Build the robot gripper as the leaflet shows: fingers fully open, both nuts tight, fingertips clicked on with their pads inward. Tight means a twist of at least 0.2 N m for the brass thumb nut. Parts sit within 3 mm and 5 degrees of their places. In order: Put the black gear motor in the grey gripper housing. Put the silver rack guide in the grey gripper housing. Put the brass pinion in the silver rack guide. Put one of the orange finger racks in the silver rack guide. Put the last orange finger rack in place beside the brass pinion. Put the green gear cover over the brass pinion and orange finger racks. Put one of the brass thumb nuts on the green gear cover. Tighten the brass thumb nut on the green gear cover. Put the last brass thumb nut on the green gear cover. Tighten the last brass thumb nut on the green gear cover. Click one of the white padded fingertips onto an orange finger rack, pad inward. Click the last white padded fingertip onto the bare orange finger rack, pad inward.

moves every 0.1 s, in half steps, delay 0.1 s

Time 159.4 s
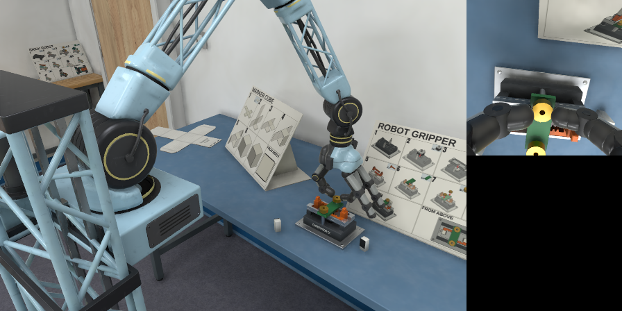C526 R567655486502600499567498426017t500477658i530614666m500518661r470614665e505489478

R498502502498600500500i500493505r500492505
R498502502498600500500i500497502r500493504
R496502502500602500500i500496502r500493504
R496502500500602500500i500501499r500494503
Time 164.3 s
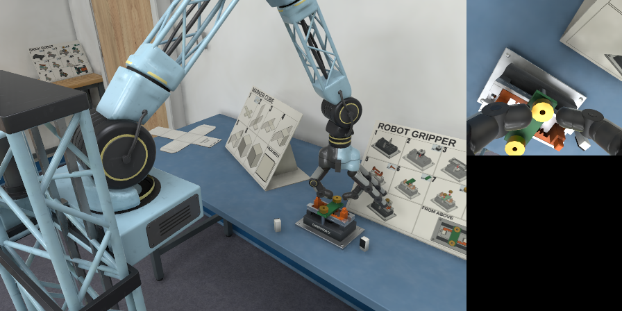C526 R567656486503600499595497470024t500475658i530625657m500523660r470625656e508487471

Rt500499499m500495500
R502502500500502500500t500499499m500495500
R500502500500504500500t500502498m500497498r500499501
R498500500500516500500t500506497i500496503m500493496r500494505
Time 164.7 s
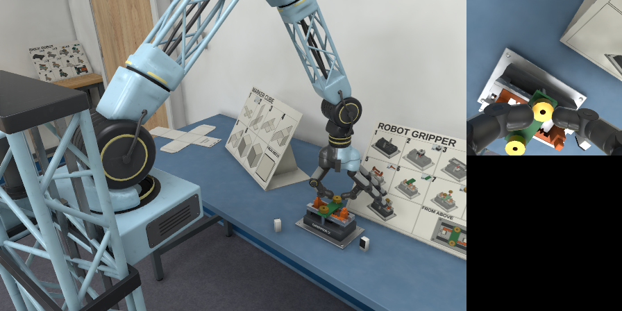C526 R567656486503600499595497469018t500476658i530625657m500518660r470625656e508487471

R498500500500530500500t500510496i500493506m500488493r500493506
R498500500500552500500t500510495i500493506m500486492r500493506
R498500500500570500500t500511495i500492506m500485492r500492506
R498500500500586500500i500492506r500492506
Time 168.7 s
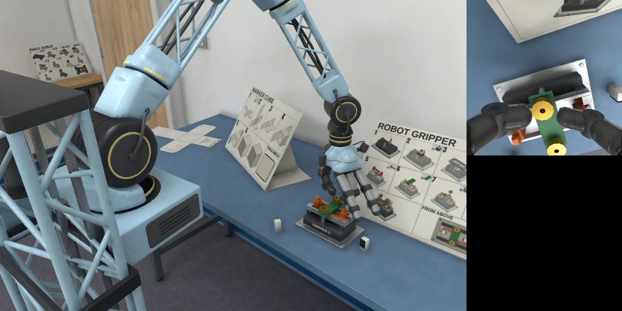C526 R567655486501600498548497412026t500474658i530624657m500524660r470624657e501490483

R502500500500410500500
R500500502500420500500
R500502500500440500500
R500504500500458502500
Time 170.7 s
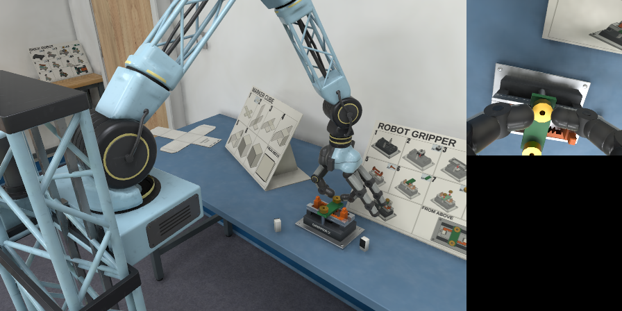C526 R567656486502600499574498433017t500477658i530617663m500517660r470618663e506488476

R498502498498600500500t500511495i500492505r500492506
R498502498498602500500i500492505r500492505
R498502498500602500500i500492505m500484491r500492505
R498502500500600500500i500492505r500493504
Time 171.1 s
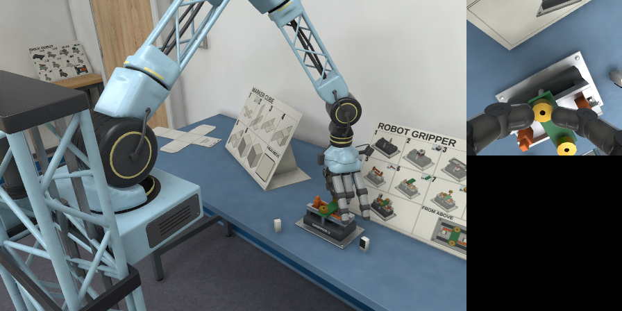C526 R567656486500600498510498401017t500477658i530608669m500518660r470608670e500492486

R498502500500600500500i500492504r500492504
R498502500498600500500i500492504
R498502500498600500500i500493504r500494503
R498502502498602500500i500495503r500494503
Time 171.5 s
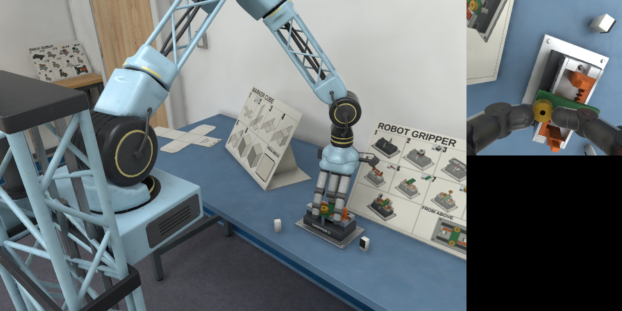C526 R566656486499600498441498419017t500477658i530599674m500518661r470600674e495496496

R500502502500602500500
R500502502500600500500
R500502502500590502500
R500504502500578502500
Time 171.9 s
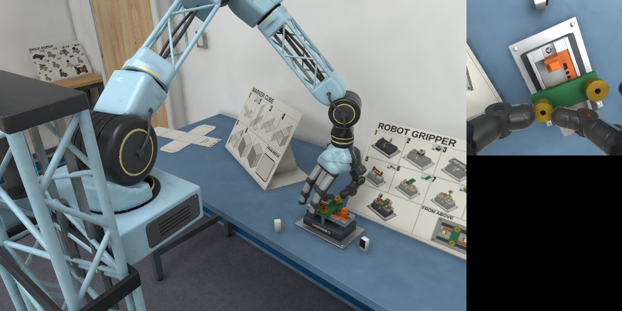C526 R566656486498600500402498479017t500478658i530595676m500518661r470595676e491502505

R500504502500560500500
R500504502498542500500
R500504502498522500500
hold
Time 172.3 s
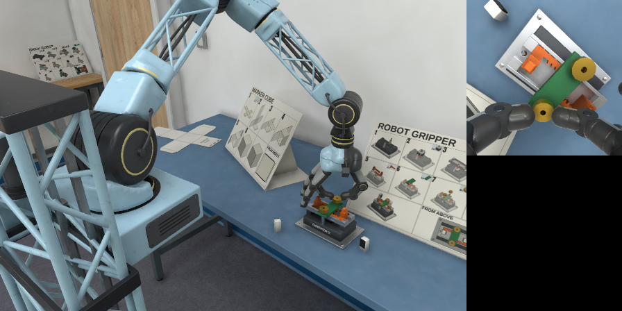C526 R566656486498600500402498519017t500478658i530595676m500518661r470595676e488506509

hold
Rt500508496m500487493
R500502502500494500500t500503499m500495498
R500500502500482500500t500499500m500500501
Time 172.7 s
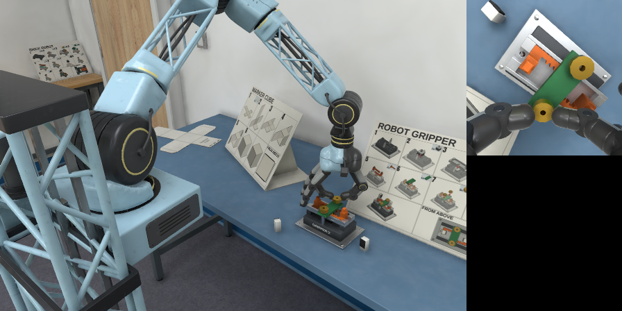C526 R566656486498600500402498520017t500478658i530595676m500518661r470595676e488507510

R500498502500468500500m500501500
R500496500500448502500t500498500
R500496498500430502500m500502500
R500498496500414500500t500496500m500504500
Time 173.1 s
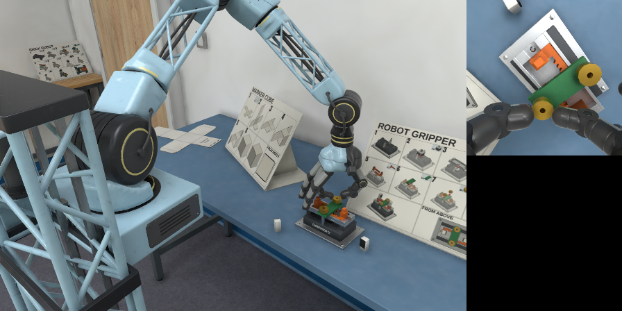C526 R566655486497600499400497492019t500476659i530595676m500519661r470595676e489505508

R500500498502406500500t500497500i500514492m500505500r500514492
R500500498500402500500t500498499i500517491m500504499r500517491
R502498500500400500500t500500499i500520488r500517490
R500498500500398500500i500516489r500516489
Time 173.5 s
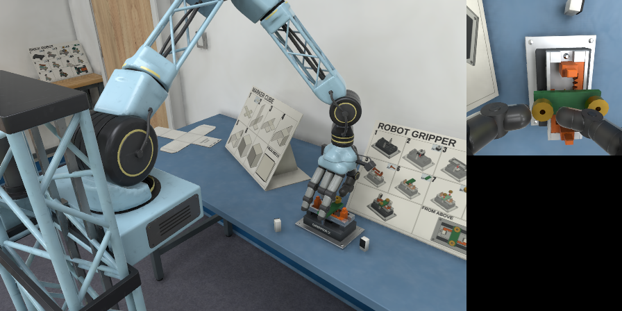C526 R566655486498600498427497431026t500474658i530608670m500523660r470608670e493499500

R500498498500398500500i500513490r500513490
R500500498500398500500r500511491
R502500500502398500500i500505495
R502500500502398500500
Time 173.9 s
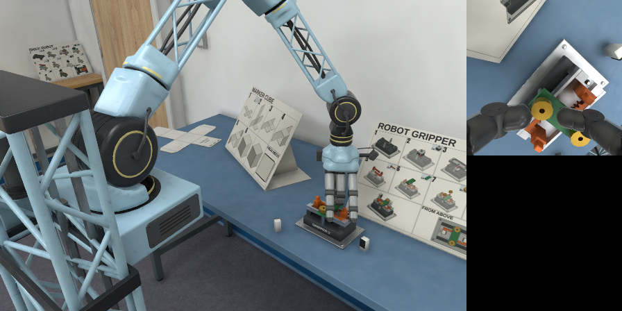C526 R567655486500600497493497400026t500474657i530623659m500524660r470622659e497493491

R502500500500398500500i500502498
R500500500500400500500
R500498502500400500500
R500498500500408500500
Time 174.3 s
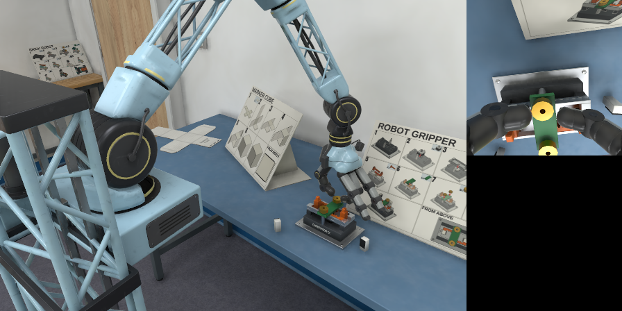C526 R567655486502600498562497422026t500474657i530625656m500524660r470624657e503489481

R500502500500420500500
R500504502502438500500
R502506500502456502500
R500504500500476502500
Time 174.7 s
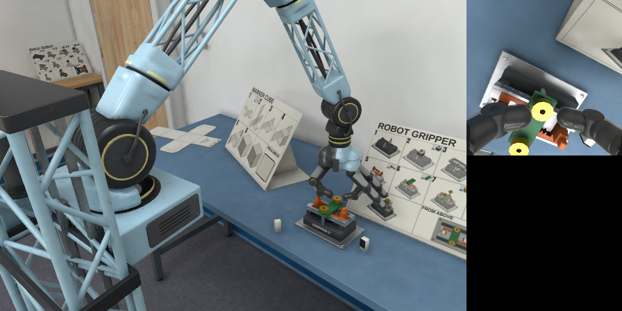C526 R567656486503600499594497465026t500474657i530625656m500524660r470624657e507487473

R500502502500492500500
hold
Rt500500501
hold
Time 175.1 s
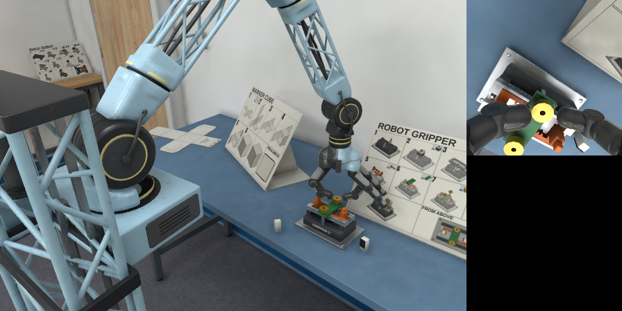C526 R567656486502600499596497472026t500474657i530625656m500524660r470624657e508487471

hold
Rt500503500m500497500
Rt500505500m500495500
hold
R500500500500502500500t500499500m500495500
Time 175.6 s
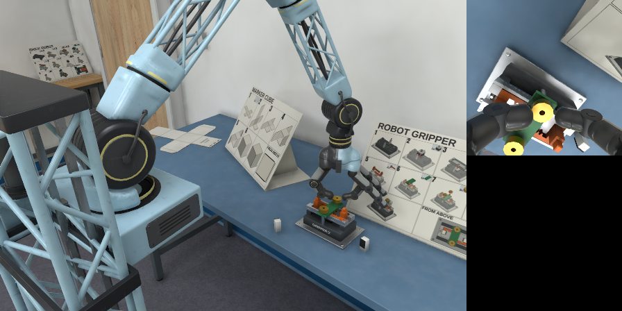C526 R567656486502600499596498472021t500476658i530625656m500521660r470624657e508487471

Rm500495500
R502500500500504500500m500495500
R500498500500516500500t500501499i500499501m500498499
R496498500500530500500t500504498i500496504m500497498r500497503
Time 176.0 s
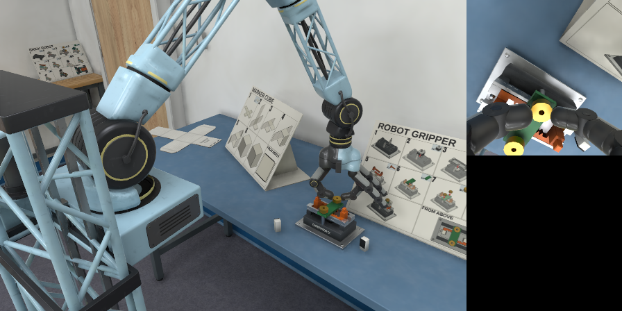C526 R567656486502600499595498469018t500475658i530625656m500517661r470624657e508487471

R496500500500550500500t500506498i500494505m500495497r500494505
R498502498500570500500i500493506m500493496r500493506
R498502498500586500500i500494505m500492496r500493505
R498502498500596500500t500505498i500492506m500490495r500493505
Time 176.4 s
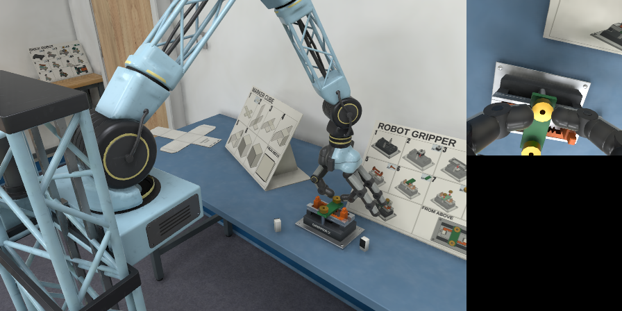C526 R567656486502600499575498434018t500477658i530619662m500518660r470619662e506488476

R498502500498602500500t500506498r500493505
R498502500498602500500m500489495r500493505
R498502500498602500500t500507497i500495503m500488494r500493505
R498504500500602500500i500494504r500494504
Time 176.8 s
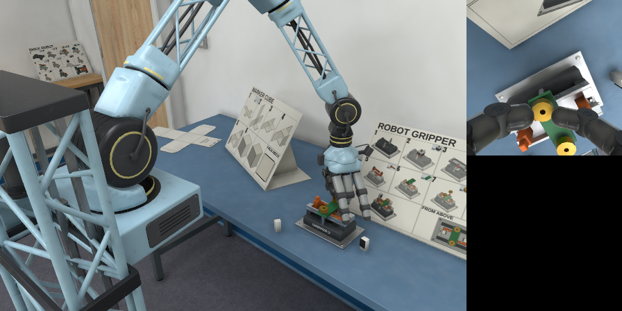C526 R567656486500600498511498401018t500477658i530612667m500518661r470611668e500492486

R498504500500602500500i500494504m500487493r500495503
R498502498498602500500t500508496i500494504m500486492r500496502
R496502500498600500500i500495503m500485492r500496502
R496502500498600500500t500509496i500496502r500495503
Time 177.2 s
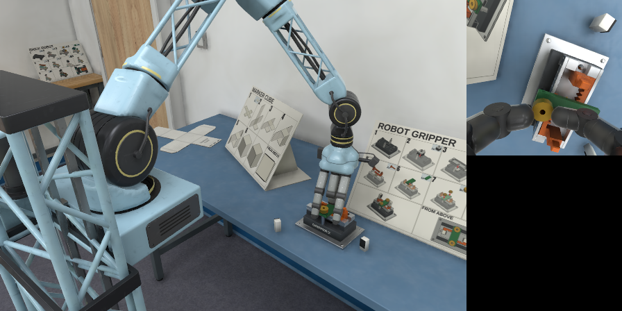C526 R566656486499600498441498419018t500477658i530605671m500518661r470604671e495497496

R498502500500600500500i500497502m500484491r500495503
R498502502500598500500t500510495i500496502m500483490r500495503
R498502502500590500500
R498502500500580502500
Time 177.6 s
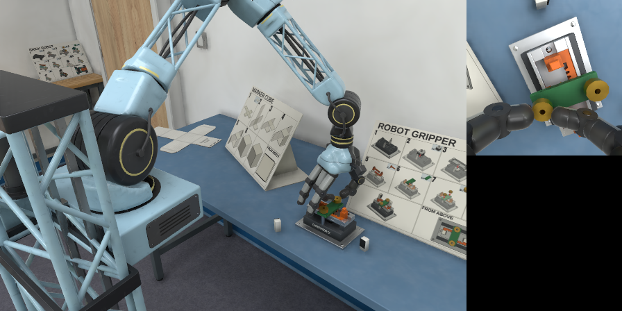C526 R566656486498600500403498478018t500477658i530601674m500518661r470599675e491502505

R498502500500562502500i500497501r500498501
R498502500500544500500i500497501
R498502500498524500500i500496501
hold
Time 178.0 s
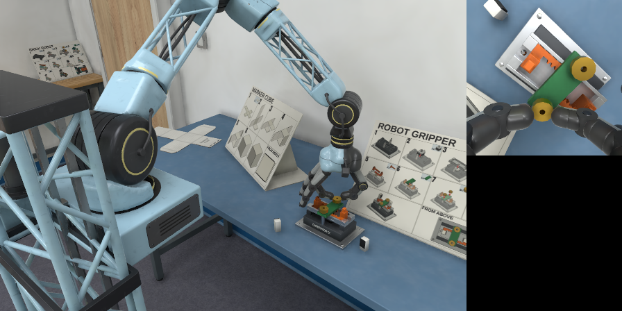C526 R566656486498600501402498519018t500477658i530597675m500518661r470597676e488506509

hold
hold
Rt500506497m500490495
R498502500500494502500t500501500m500499500
R498498500500482502500t500499500m500501500
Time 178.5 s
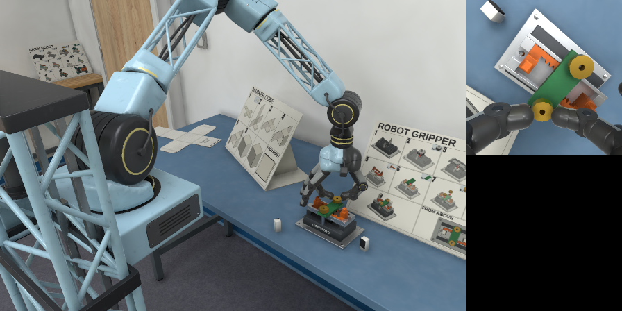C526 R566656486498600500402498520018t500477658i530595676m500518661r470597676e487507510

R498496500500468500500
R498496500502448500500t500498500m500502500e505484484
R500496498500428500500m500502500
R502498498500414500500t500496500i500502499m500504500r500502499
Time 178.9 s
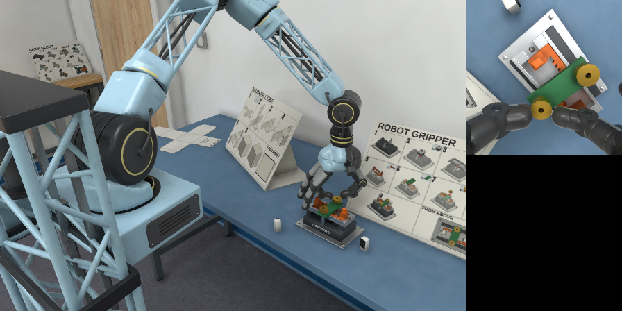C526 R566655486497600500400497492020t500475658i530595676m500519661r470597676e488505508

R500500498500406500500t500498500i500512494m500505500r500511494
R500500498500400500500t500499500i500516491r500517490
R502500498500398500500t500501499i500521488m500502499r500516490
R502498498500398500500i500515491r500514490
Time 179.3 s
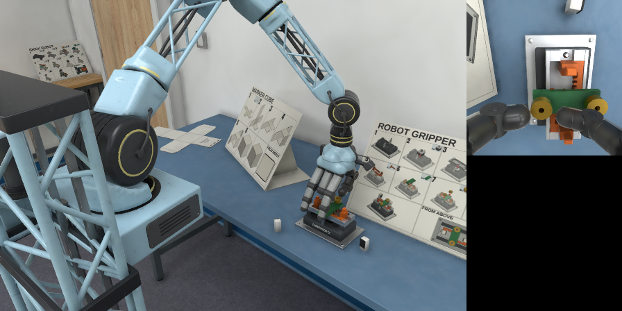C526 R566655486498600498429497430027t500473658i530606670m500523661r470609669e492499501

R502500498500398500500t500501500i500511492r500512490
R502500500500396500500t500501500i500508494r500510492
R500500500500396500500
R500498500500398500500
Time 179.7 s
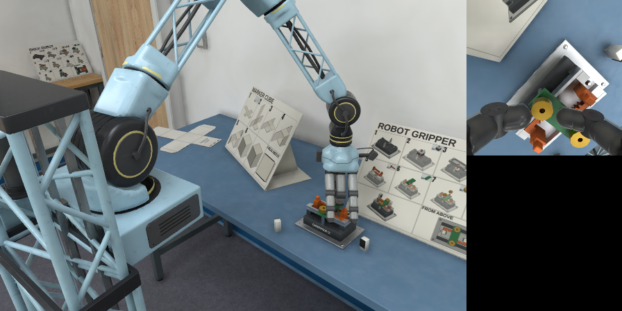C526 R567655486500600497496497400026t500474658i530621660m500523660r470623658e497494492

R500498500502398500500i500502498
R502498502502398502500
R502500500500400500500
R502500500500406500500
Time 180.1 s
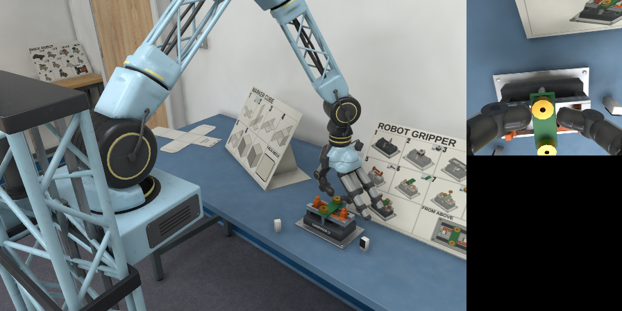C526 R567655486501600498565498424026t500474658i530624657m500523660r470625657e502489481

R500500500500418500500
R502502500500438500500
R502506500502456500500
R500506502502476500500
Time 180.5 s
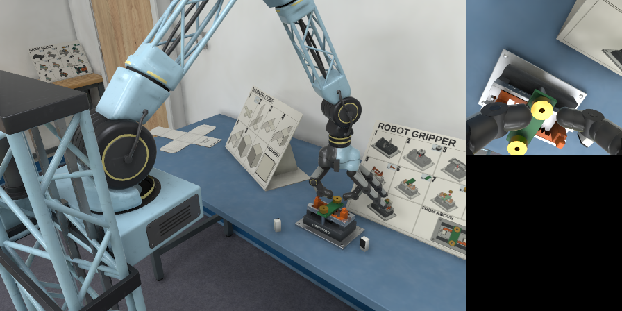C526 R567656486503600499595497468026t500474658i530624657m500523660r470625657e506487473

R502502498500492500500
hold
hold
hold
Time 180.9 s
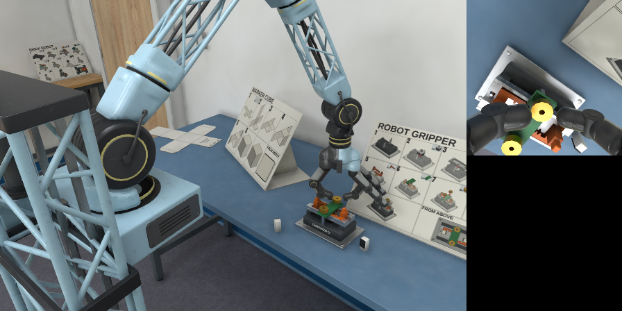C526 R567656486503600499597497475026t500474658i530624657m500523660r470625657e508488471

hold
Rt500501500m500499500
Rt500505500m500495500
hold
R498500500500502500500t500501500m500495500
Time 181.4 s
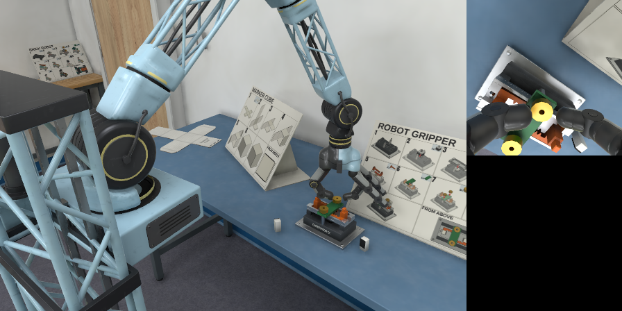C526 R567656486503600499597497475024t500475658i530624657m500522660r470625657e508488471

Rt500499500m500495500
R502500500500504500500t500498500m500495500
R500500500500516500500t500501499m500498499
R498500500500530500500t500506497i500495505m500493496r500497503
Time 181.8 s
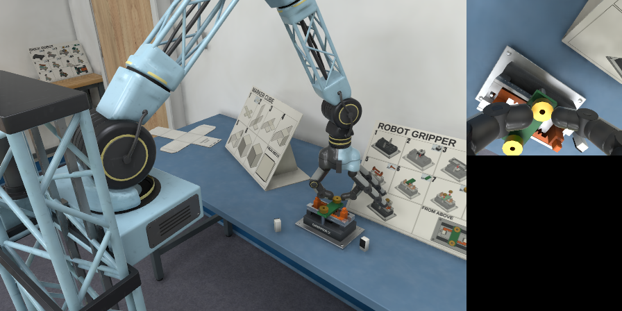C526 R567656486503600499596497473018t500476658i530624657m500517660r470625657e508487471

R498500500500552500500t500509495i500493506m500488492r500493506
R498500500500570500500t500509496i500493506m500486492r500491508
R498500500500586500500t500510496i500492506m500484492r500492507
R498500500500598500500i500492506r500492506
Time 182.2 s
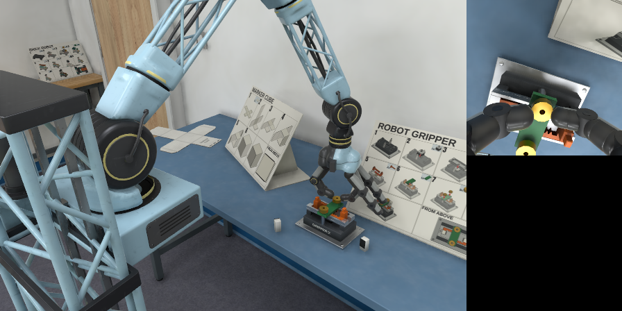C526 R567656486502600499581498442017t500477658i530619662m500517660r470619662e505489477

R498500500500602500500i500492506r500492506
R500500500498602500500t500510495i500492505m500484491
R500500500498602500500i500492505r500495503
R498502500500604500500i500492505r500498501
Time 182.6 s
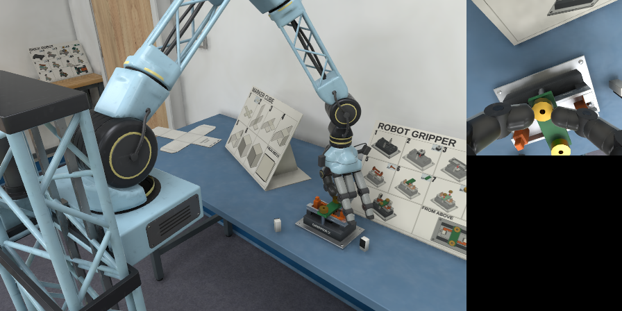C526 R567656486500600498523498403017t500477658i530610669m500517661r470610669e500492487

R498502500500604500500i500492505
R500502500498602500500r500496502
R500502500498602500500
R500504500500602500500i500499500r500495503
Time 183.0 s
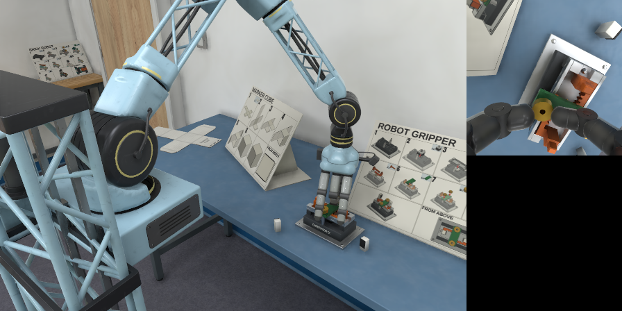C526 R566656486499600498450498413017t500477658i530601674m500518661r470607670e495497497

R500504500500600500500r500495503
R500504500498598500500
R500504500498590500500i500498501
R500502500500582500500
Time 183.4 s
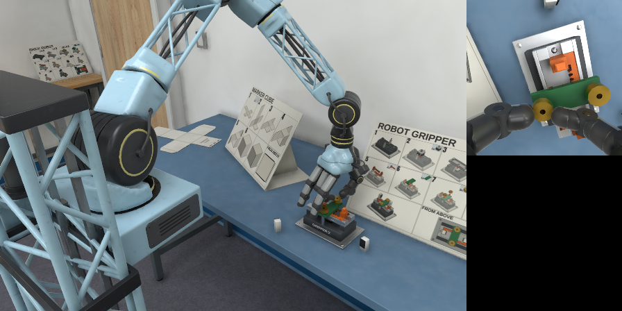C526 R566656486498600499405498469017t500477658i530599674m500518661r470601674e490503506

R500502500500564500500
R500502500500544500500
R500502500500524502500
hold
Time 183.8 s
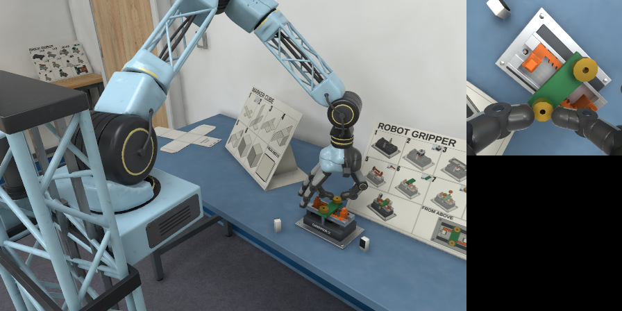C526 R566656486498600501401498516017t500477658i530597676m500518661r470600674e488507510

hold
Rt500508496i500499500m500487493
R500502498500494500500t500503499m500495498
R498498498500482500500t500499500i500501500m500500501
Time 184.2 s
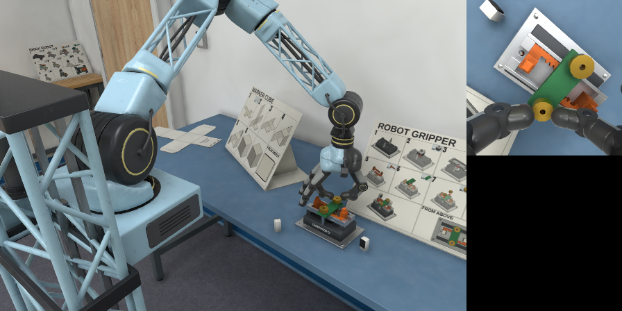C526 R566656486497600501402497520017t500477658i530597676m500518661r470600674e488507510

R498496498500468500500i500501500m500501500
R498496498500446500500t500499500
R500498498500428500500t500498500m500502500
R500500498500414500500t500497500m500504500
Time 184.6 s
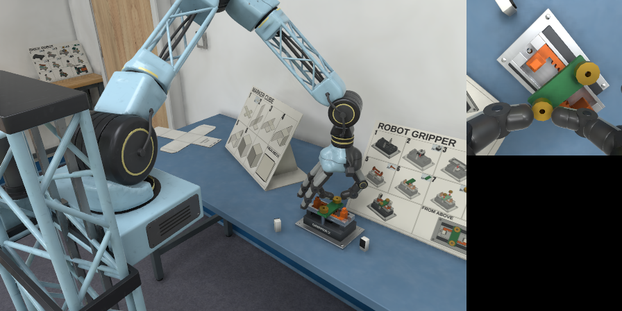C526 R566656486497600500400497498019t500476658i530598676m500518661r470600674e489505508

R498498500500406500500t500497500i500506497m500505500r500506497
R498498498500400500500t500499499i500515491r500514491
R500498498500400500500i500520487
R500500498500400500500t500501500i500518487r500509493
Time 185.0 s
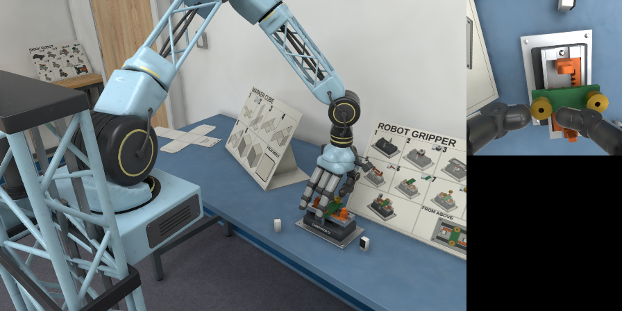C526 R566655486498600498423497437025t500474658i530603673m500522661r470606672e492499501

R502500500500398500500i500513490m500500499r500511491
R502500500500396500500i500508493r500511491
R502500502500396500500i500505496
R500498500502396500500i500503497r500505496
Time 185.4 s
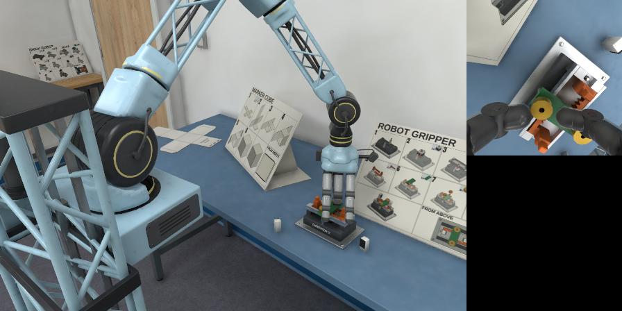C526 R566656486500600497486497401025t500474658i530621660m500523660r470619661e497494492

R500498500502396500500
R502498500500396500500r500501499
R502500502500396500500
R500498502500404500500
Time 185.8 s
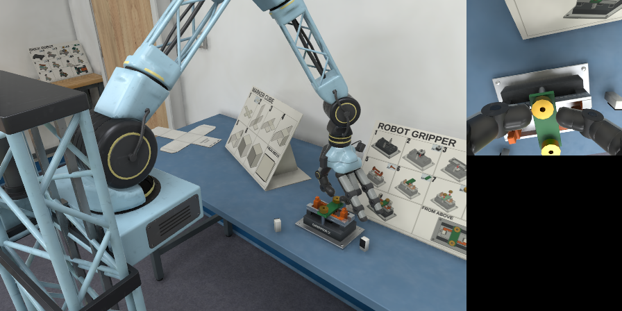C526 R566656486502600498558497419025t500474658i530624657m500523660r470624657e502489481

R500498498502416500500
R502502500502434500500
R502506502500454500500
R502506502500476500500
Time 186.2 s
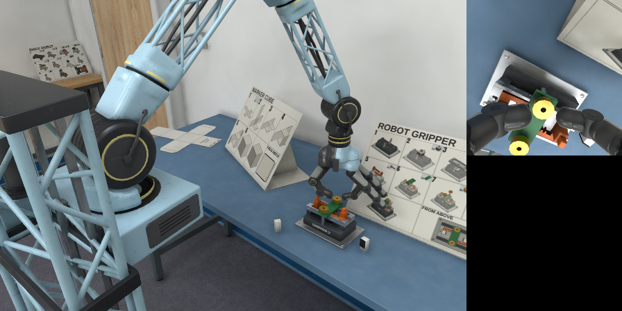C526 R567655486503600499595497468025t500474658i530624657m500523660r470624657e507487472

hold
R500500500500500500500
hold
R500500500500500500500t500501500m500499500
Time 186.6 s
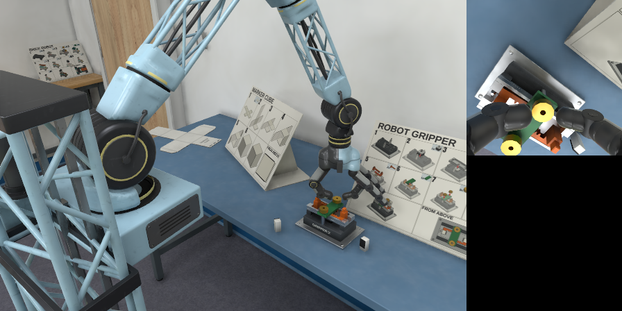C526 R567656486503600500598497479025t500475658i530624657m500523660r470624657e508487471

Rt500504500m500496500
Rt500505500m500495500
Rm500495500
R500500498t500499500m500495500
